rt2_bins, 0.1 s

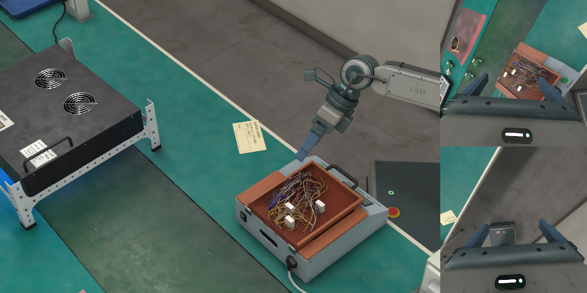R 724 -239 324, 0 0 -100, 0 -100 0, 110. L 484 528 273, 49 26 -83, -26 -87 -42, 110. Camera 488 1674 1394, 12 -71 -70, -99 -11 -6

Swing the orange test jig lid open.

0 128 128 128 128 128 128 0 120 121 121 138 126 125 88
